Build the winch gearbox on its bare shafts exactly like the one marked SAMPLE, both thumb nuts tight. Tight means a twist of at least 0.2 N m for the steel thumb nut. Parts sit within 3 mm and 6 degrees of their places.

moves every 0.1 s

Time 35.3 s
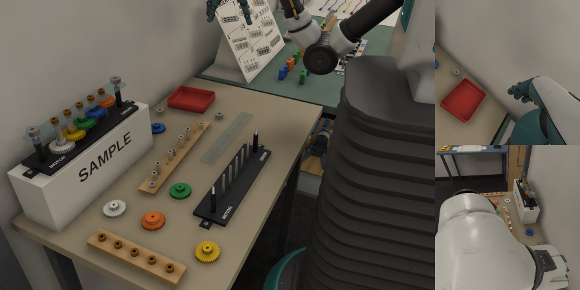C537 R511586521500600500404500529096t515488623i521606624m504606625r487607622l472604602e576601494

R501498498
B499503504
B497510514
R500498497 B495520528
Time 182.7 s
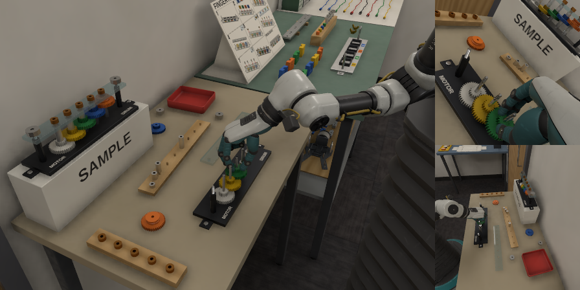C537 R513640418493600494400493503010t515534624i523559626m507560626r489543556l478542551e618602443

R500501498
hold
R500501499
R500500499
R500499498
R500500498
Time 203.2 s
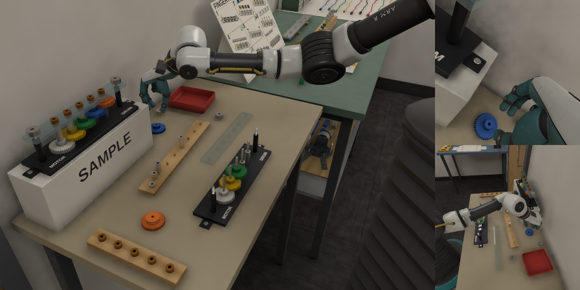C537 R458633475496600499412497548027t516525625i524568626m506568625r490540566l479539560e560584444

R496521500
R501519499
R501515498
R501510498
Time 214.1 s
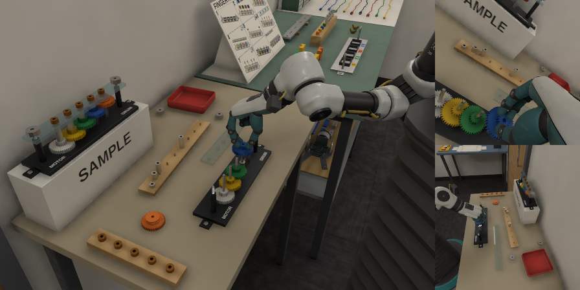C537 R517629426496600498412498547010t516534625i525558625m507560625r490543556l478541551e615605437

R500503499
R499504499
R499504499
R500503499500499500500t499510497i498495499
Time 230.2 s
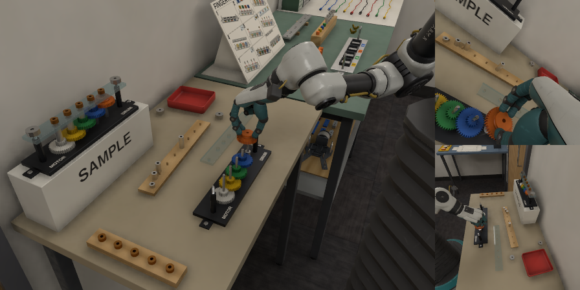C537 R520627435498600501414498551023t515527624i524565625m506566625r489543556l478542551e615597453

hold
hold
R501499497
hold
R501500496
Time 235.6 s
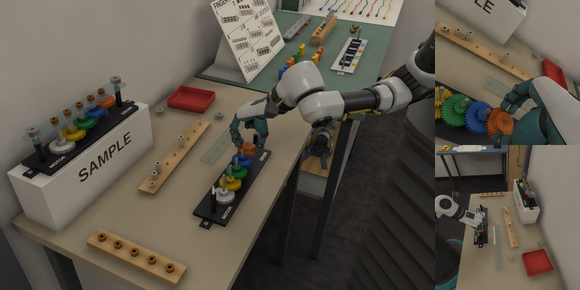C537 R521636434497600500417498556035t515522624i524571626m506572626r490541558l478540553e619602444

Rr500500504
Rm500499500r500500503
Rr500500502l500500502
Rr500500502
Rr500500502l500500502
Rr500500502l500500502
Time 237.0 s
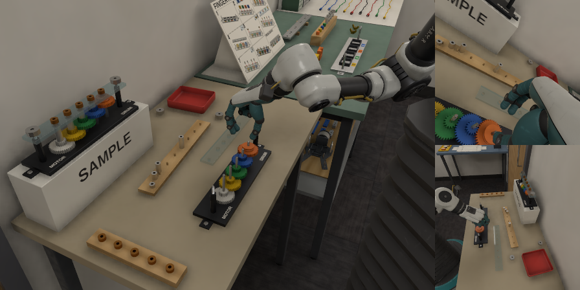C537 R516627436497600500417498556034t515522624i524572626m506571625r490540566l478539559e613598451

R464496511500498501500
R461499513500497501500
R461500514501497501500
R461500515501497502500
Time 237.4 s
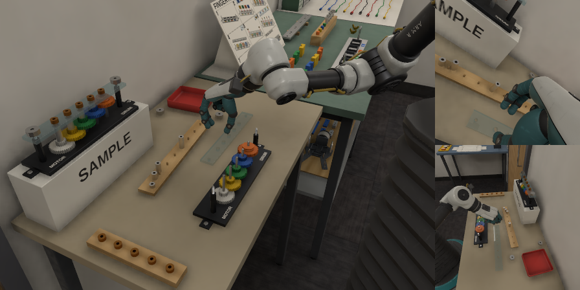C537 R500627442496600500415497553034t515522624i524572626m506571625r490540566l478539559e600596454

R461501514500497502500
R462501513500497502500
R463502511500497502500
R467505510
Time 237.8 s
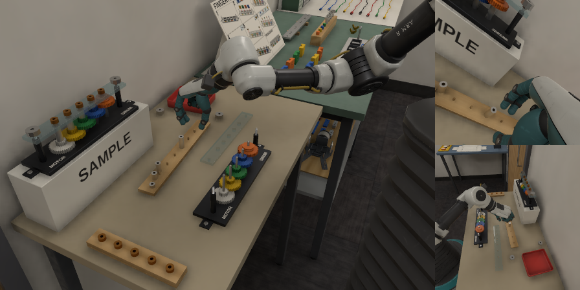C537 R486628447494600499413495549034t515522624i524572626m506571625r490540566l478539559e589595451

R472509508501498501500
R483514506
R492517503
R498514500
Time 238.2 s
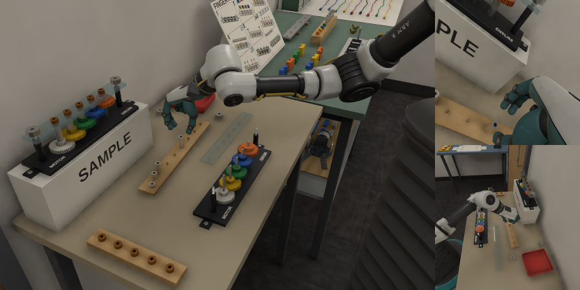C537 R477635450494600499412495548034t515522624i524572626m506571625r490540566l478539559e583596446

R500508499
R501503499
hold
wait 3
R501498499
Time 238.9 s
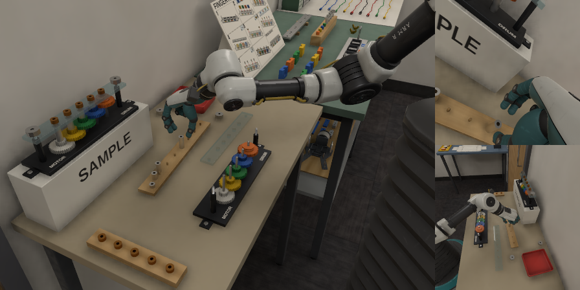C537 R477636450493600500412494548034t515522624i524572626m506571625r490540566l478539559e583597445

R502498499
hold
hold
Rt500501500i500498500m500499500
R500502498t500503500m500498500
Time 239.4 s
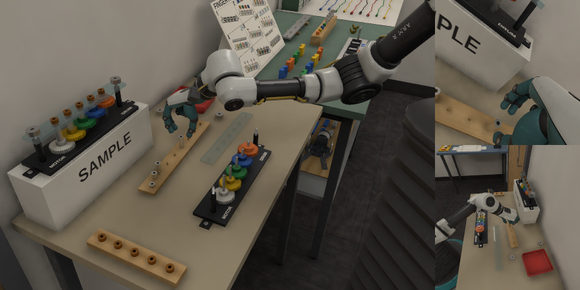C537 R478636450493600500412494548033t515522624i524571626m506571625r490540566l478539559e583597445

R500506497t500508499i500496499m500496499r500500498l500501498
R501510497t500502500i500498500m500499500r500499500l501500500
R501512498t500506499i500496499m500497499r500500499l501500499
R501512499499500501500t500498500i500500501m500500501r500500501l500500501
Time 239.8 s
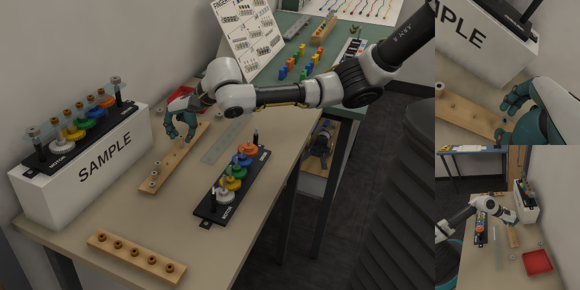C537 R478641450493600500412494548025t515528624i524567625m506568625r490540565l479539559e583598443

R500509499l500500501
R501504499500500500500m500501500
R501500499
hold
Ri500500499
hold
Rt500504500i500494499m500496500
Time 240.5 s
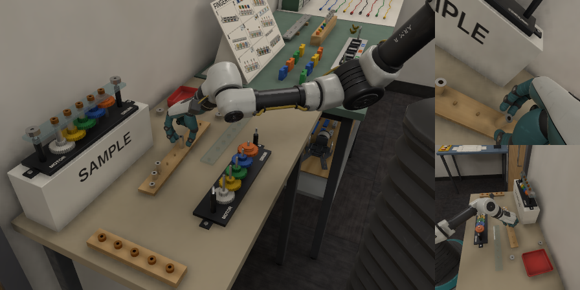C537 R478643450493600499412494548028t515525624i524568625m506568625r490540566l479539560e584599442

Ri500496500
Ri500496500m500496500
Rt500503500i500496500m500496500
Rt500503500i500496500m500496500
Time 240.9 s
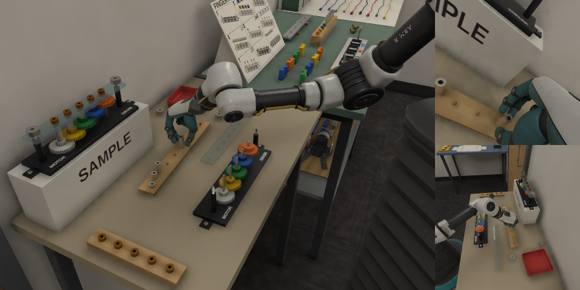C537 R478643450493600499412494548019t515529624i524563625m506564625r490540566l479539560e584599442

Rt500503500i500496500m500496500
Rt500503500i500496500m500496500
Rt500503500i500496500m500496500
Rt500503500i500496500m500496500
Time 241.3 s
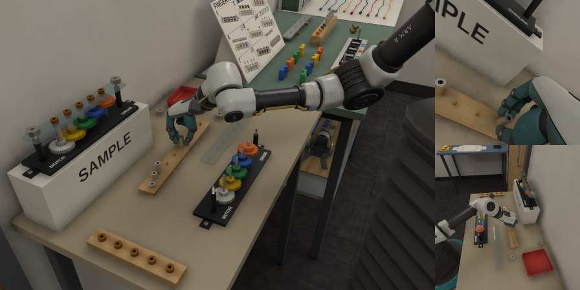C537 R478643450493600499412494548010t515533624i524558625m506559625r490540566l479539560e584599442

Rt500504500i500496500m500496500
Rt500499500i500495500m500495500
Rt500502499i499499499m500499499
Rt500507498i499498499m500498499r500500498l500500498
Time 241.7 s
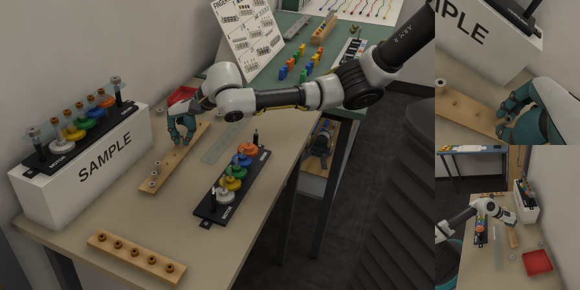C537 R478643450493600499412494548007t515532624i524555626m506555626r490540566l479539560e584599442

Rt501514496i498497498m500497498r500500497
Ri499496498m500496498l501500497
Ri499494498m500494497r500500497
Ri499493498r500500497l501501497
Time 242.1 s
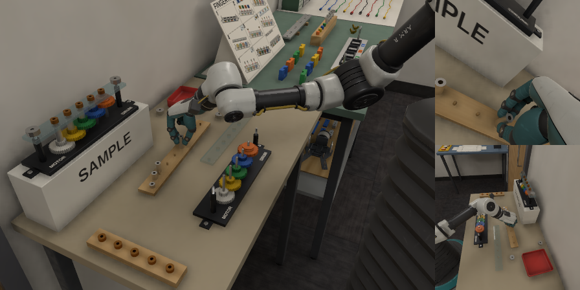C537 R478643450493600499412494548005t515536624i524556625m506556625r490540563l479539557e584599442

hold
Rm499494497r500500497l500500498
Rl500500498
R500496499r500501497l500500498
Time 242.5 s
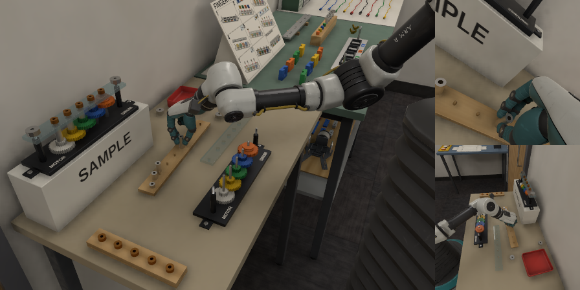C537 R478643450493600499412494548004t515536624i524555625m506556625r490540560l479540554e584599442

R500493499
R500488499r500501498l500501498
R501484499
R501479499
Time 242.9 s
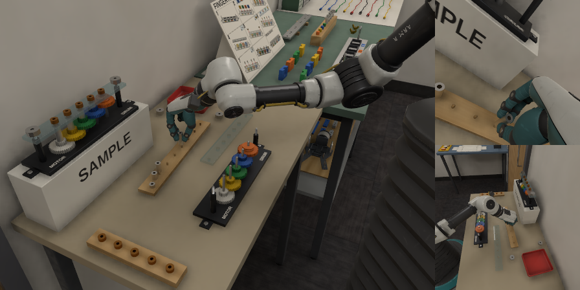C537 R478640450493600499412494548004t515536624i524555625m506556625r490541557l479541552e583598443

R501475499500499500500t502511497r499501499l500501499
R502471498500496500500
R504470494500494500500
R509474486500493500500m500495498r500501499
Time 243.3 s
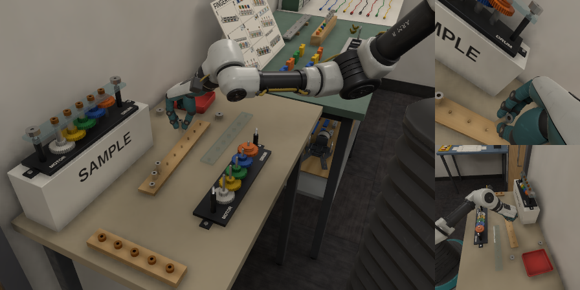C537 R478629449493600499410494544004t515536624i524555625m506556625r490542556l478542551e583595449

R514480477500492500500
R517488470500491500500
R519494467500491500500
R520498465500491500500
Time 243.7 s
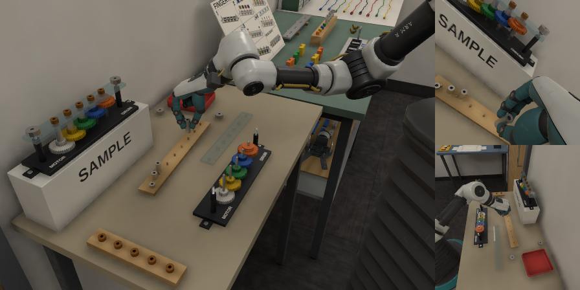C537 R485624438493600498406494533004t515536624i524555625m506556625r490543556l478542551e588597448

R521499465500491500500
R520499465500491499500
R519499466500492499500
R519499467499492500500
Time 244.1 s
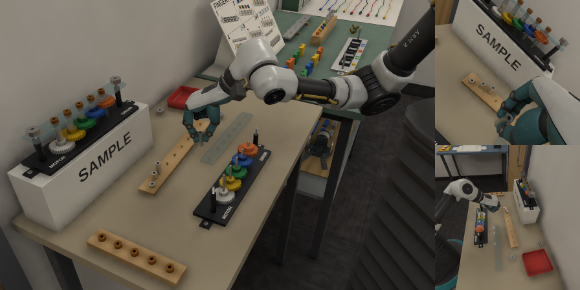C537 R493624424493600498402494521004t515536624i524555625m506556625r490543556l478542551e594603439

R519499468500492500500
R518499470500492500500
R516499471500493500500
R515499474500495500500
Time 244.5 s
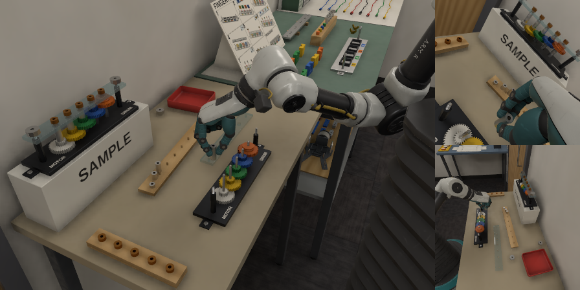C537 R500624411493600497401494510004t515536624i524555625m506556625r490543556l478542551e600608427

R513500478500496500500
R511501482
R509503485
R505504491
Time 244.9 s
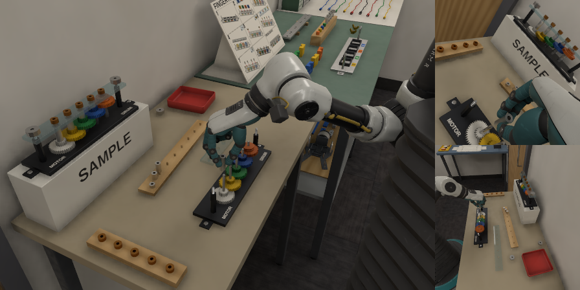C537 R505625403493600497400493506004t515536624i524555625m506556625r490543556l478542551e604611416

R502504496
R500502499
hold
hold
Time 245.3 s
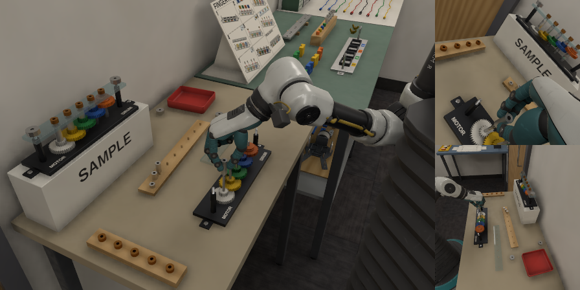C537 R505626403493600496400494506004t515536624i524555625m506556625r490543556l478542551e605611414

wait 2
R500500499
hold
R500501500
R500502500
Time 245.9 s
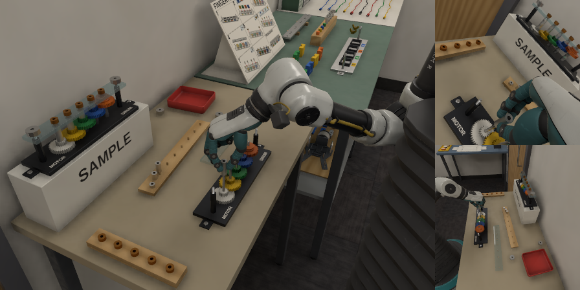C537 R505627403493600496400494506004t515536624i524555625m506556625r490543556l478542551e605611414

R500503500
R500503499
R500503499t503511496
R500503499
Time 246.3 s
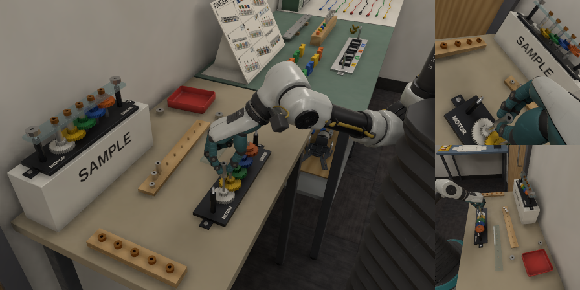C537 R505629403493600496400494506004t516536624i524555625m506556625r490543556l478542551e606611415

R500503499
R500504499
R500504499
R500504499
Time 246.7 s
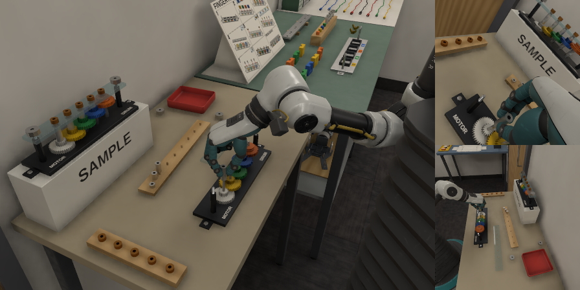C537 R505631403493600497400494506004t516536624i524555625m506555625r490543556l478542551e607611415

R500504499
R501504499
R500504499
R500504499
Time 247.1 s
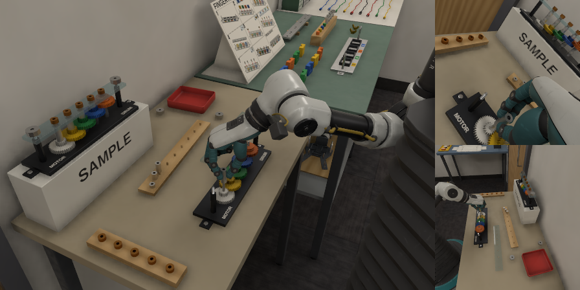C537 R505633403493600497400494506004t516536624i524555625m506555625r490543556l478542551e607611415

R500504499
R500504499
R500504499
R500504499
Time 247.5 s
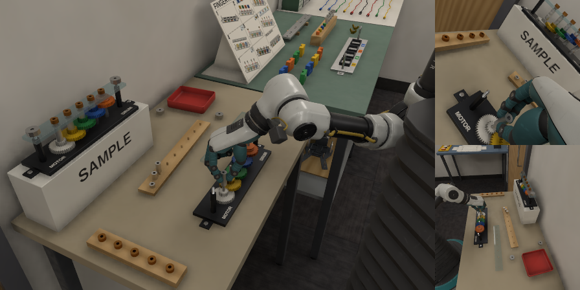C537 R505635403493600497400494506004t516536624i524555625m506555625r490543556l478542551e608611415

R501504499
R501504499
R500505499
R500504499t501511497i498493497m500496498
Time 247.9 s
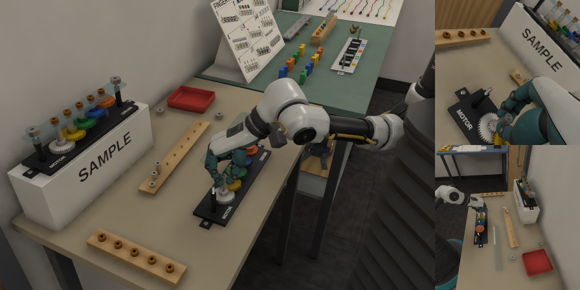C537 R505637403493600496400494506004t516536624i524555625m506555625r490543556l478542551e609611415

R500503499
R500503499
R500504499
R501503500
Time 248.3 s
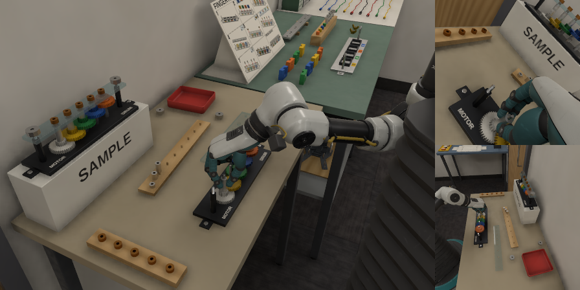C537 R505639403493600496400494506004t516536624i524555625m506555625r490543556l478542551e609611415

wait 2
R500499499t501508497i499495498m500497499
Rt500503499i500498499m500499499
Rt500499500i500501500m500501500
Rt500497500i500503500m500503500
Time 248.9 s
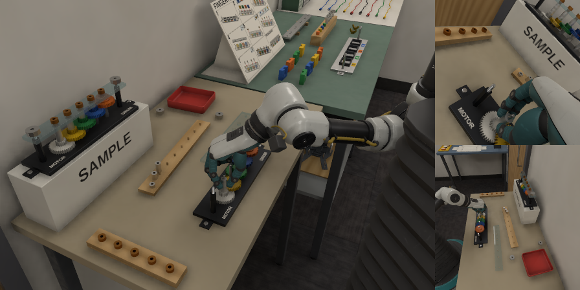C537 R505639403493600496400494506007t515535624i524556625m506557625r490543556l478542551e610611415

Rt500495500i500505500m500505500
Rt500489500i501513500m500513500r500500503l500499504
Rt500492500i500511500m500511500r500499504l500499503
Rm500507500r500498507l501498506
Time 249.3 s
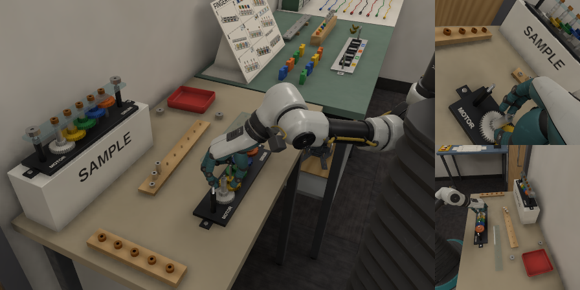C537 R505640403493600496400494506028t515525624i524568625m506568625r490542559l478541554e610611415

Ri499502500r500499504l500500503
Rr500500504l500500503
Rr500500502l500500502
Rr500500502
Rr500500502
Rr500500502l500500501
hold
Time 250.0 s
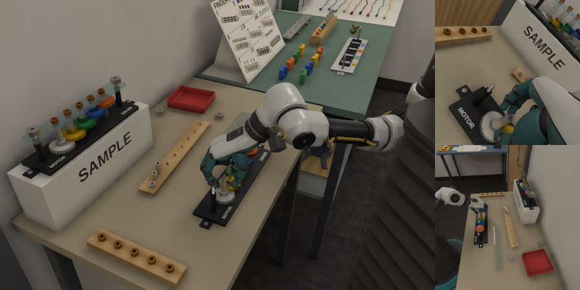C537 R505639403493600496400494506029t515525624i524569625m506569625r490541566l478540559e610611415

Rr500499501
R500497499l501499501
R501494499
R501488499
R500481499
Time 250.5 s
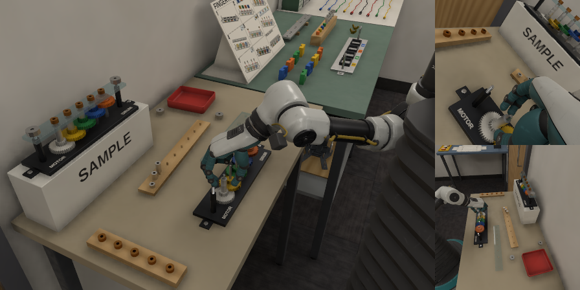C537 R505637403493600496400494506029t515525624i524569625m506569625r490540566l479539560e609611415

R497474500
R494471502
R485476507500502499500
R473487513500506500500
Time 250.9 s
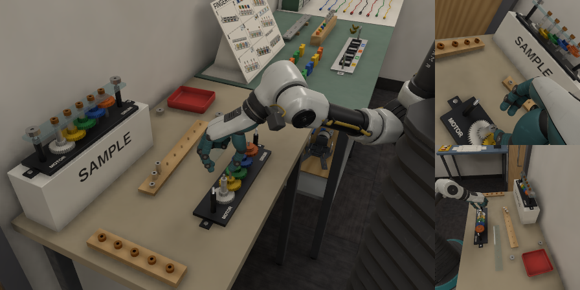C537 R503627404493600496400494507029t515525624i524569625m506569625r490540566l479539560e603610417

R463497518500508500500
R459500520500509500500
R458500521501510500500
R459500521501510500500
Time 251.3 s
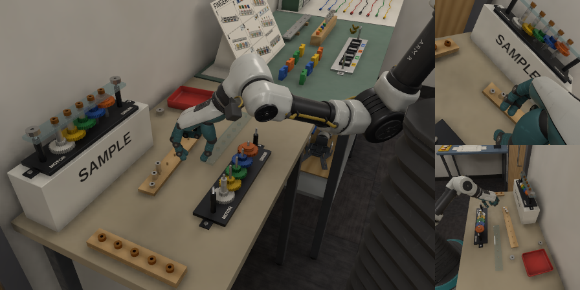C537 R486627413494600497402494520029t515525624i524569625m506569625r490540566l479539560e588607422

R462501520501510500500
R463501519500510500500
R467505516500509501500
R472511514501507501500
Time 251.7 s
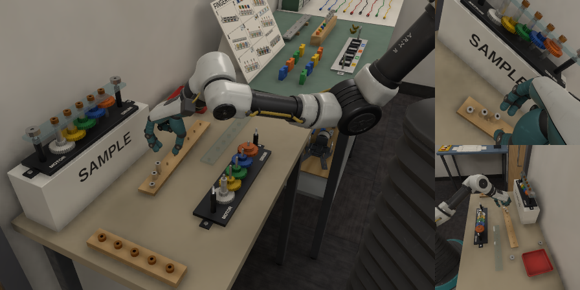C537 R470629421494600498406495533029t515525624i524569625m506569625r490540566l479539560e574602421

R481517510
R491520505
R498519502500501501500
R502514500
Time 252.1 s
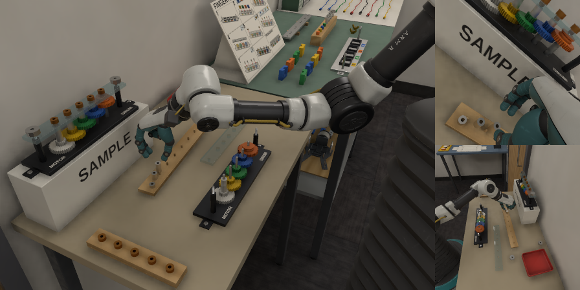C537 R465637425494600499407495537029t515525624i524569625m506569625r490540566l479539560e571601420

R502507499
hold
hold
hold
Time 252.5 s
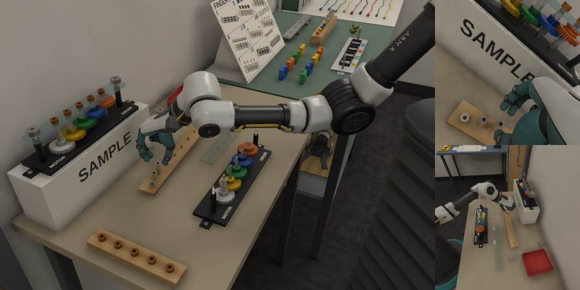C537 R465639425493600499407494537029t515525624i524569625m506569625r490540566l479539560e571601420

R501500500
R502503500
R502507501
R502509500
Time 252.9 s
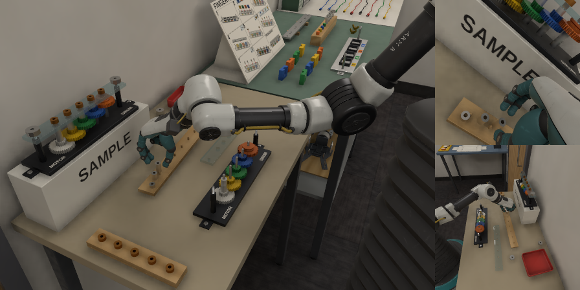C537 R465642425493600499407494537029t515525624i524569625m506569625r490540566l479539560e571601420

R501508499
R501505499
R501501499
R501499500
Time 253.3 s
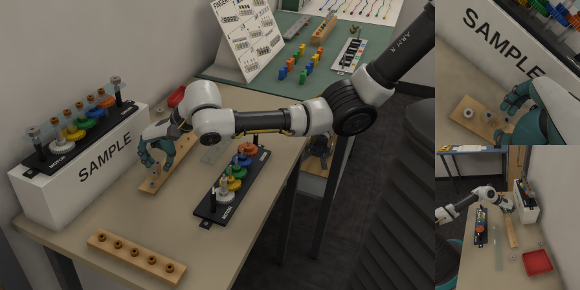C537 R465644425493600499407494537029t515525624i524569625m506569625r490540566l479539560e572601419

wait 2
R501498499
Rt500504500i500496500m500496500
hold
Ri500495500m500496500
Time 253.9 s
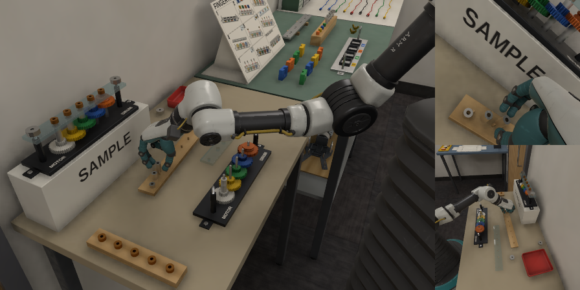C537 R465644425493600499407494537022t516528624i524565625m506565625r490540566l479539560e572601419

Rt499503500i500495500m500496500
Rt499503500i500495500m500496500
Rt500503500i500495500m500496500
Rt500503500i500495500m500496500
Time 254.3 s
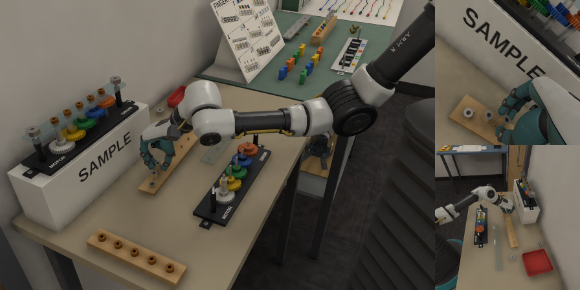C537 R465644425493600499407494537014t515531624i524560625m506561625r490540566l479539560e572601419

Rt500503500i500495500m500496500
Rt500503500i500495500m500496500
Rt500504500i500495500m500496500
Rt500502500i500494500m500495500
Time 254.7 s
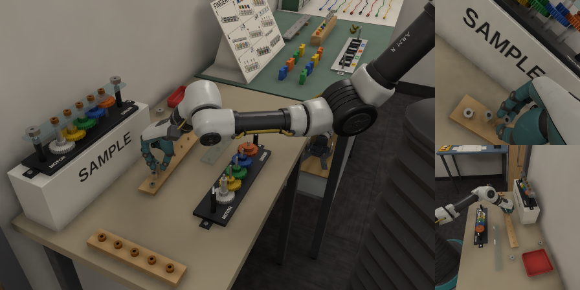C537 R465644425493600499407494537007t515533624i524555626m506557625r490540566l479539560e572601419

Rt500501500i500498500m500499500
Rt501506498i499497498m500499499r500500499l500500499
Rt501511497i498496498m500497498r500500497l500500498
Rt502514495i498495497m499495497l500500497
